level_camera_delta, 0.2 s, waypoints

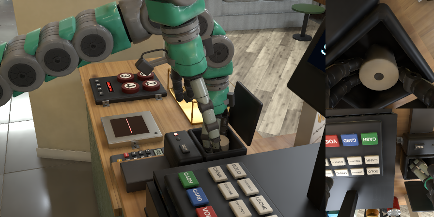R 68 349 600, 23 97 7, -28 0 96, 126, tips 0 -75 145, 12 74 146, -12 74 147. L 144 539 783, 12 99 -6, 44 0 90, 44, tips 0 31 145, 12 -30 146, -12 -30 146. Camera 771, 1 50 87, 100 -2 0

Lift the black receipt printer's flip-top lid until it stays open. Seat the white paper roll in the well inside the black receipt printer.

R500500500500500500499t500500500m500499500 L500505500500500500486t500499500i500500500m500500500
